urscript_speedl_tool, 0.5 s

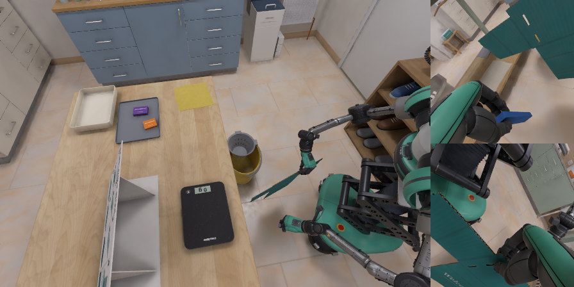R 476 1087 528, -23 96 -13, 51 1 -86, 0, tips 15 38 124, 21 50 125, 4 50 126, -12 51 120, -28 48 109. L 364 1183 255, -2 100 1, 90 2 -44, 9, tips 15 -34 124, 21 -58 126, 4 -57 126, -12 -50 122, -27 -52 109. Base. Camera 1657, -2 83 55, 100 2 0

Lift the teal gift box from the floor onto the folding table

speedl(in_tool([-0.023, -0.001, -0.085, 0.00, 0.00, 0.00]), a=5) # right
rq_move(254) # right
set_thumb([0.000, 0.000, 0.000]) # right
set_index([0.000, 0.000, 0.000]) # right
set_middle([0.000, 0.000, 0.000]) # right
set_ring([0.000, 0.000, 0.000]) # right
set_little([0.000, 0.000, 0.000]) # right
speedl(in_tool([0.000, -0.001, -0.088, 0.00, 0.00, 0.00]), a=5) # left
rq_move(255) # left
set_thumb([0.000, 0.000, 0.000]) # left
set_index([0.000, 0.000, 0.000]) # left
set_middle([0.000, 0.000, 0.000]) # left
set_ring([0.000, 0.000, 0.000]) # left
set_little([0.000, 0.000, 0.000]) # left
set_base([0.000, 0.000, 0.000])
